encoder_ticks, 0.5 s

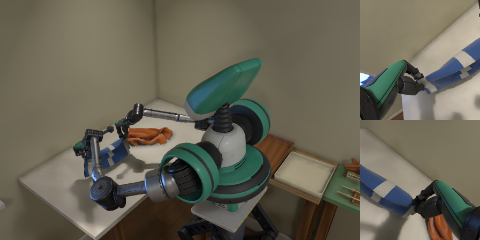R joints 65 18 -54 72 28 -71 42, 668 -76 128, 5 1 -100, 100 1 5, 3, tips 16 32 125, 25 48 125, 5 51 125, -10 43 56, -22 42 50. L joints 67 32 -58 78 40 -66 36, 665 156 134, 5 0 -100, -100 7 -5, 3, tips 15 -37 126, 23 -55 126, 7 -55 126, -10 -43 56, -22 -41 51. Torso joints 275. Base. Camera -424 848 1072, 52 -68 -51, -79 -61 0
2786,2247,1433,2864,2363,1236,2527,3,16,32,125,25,48,125,5,51,125,-10,43,56,-22,42,50,2808,2408,1390,2931,2504,1300,2457,3,15,-37,126,23,-55,126,7,-55,126,-10,-43,56,-22,-41,51,275,0,0,2048

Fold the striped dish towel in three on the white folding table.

2746,2294,1434,2983,2349,1186,2564,0,17,53,118,21,40,122,5,43,121,-11,43,56,-21,42,50,2772,2459,1396,3042,2486,1265,2510,0,17,-60,117,21,-43,122,6,-46,121,-10,-44,55,-21,-41,51,275,0,0,2048
